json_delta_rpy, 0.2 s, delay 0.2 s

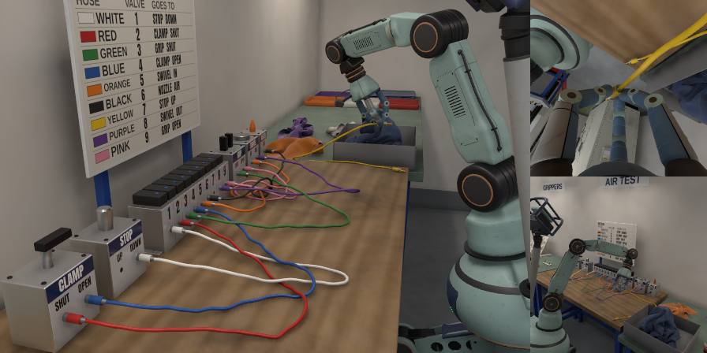R 258 -295 172, -50 -4 -86, 3 -100 3, 5, tips 0 -17 144, 4 5 144, -5 4 145. Base. Camera 181 1199 461, 27 -91 -30, -96 -28 -1

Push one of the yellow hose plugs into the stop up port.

{"arm": {"position": {"x": 4.2, "y": 14.4, "z": 33.8}, "rotation": {"roll": 0.3, "pitch": 0.7, "yaw": 15.2}, "grip": 0.09, "thumb": {"thumb_x": 0.0, "thumb_y": -0.1, "thumb_z": 0.1}, "index": {"index_x": 0.6, "index_y": 0.5, "index_z": 0.6}, "middle": {"middle_x": -0.6, "middle_y": 0.5, "middle_z": 0.6}}}
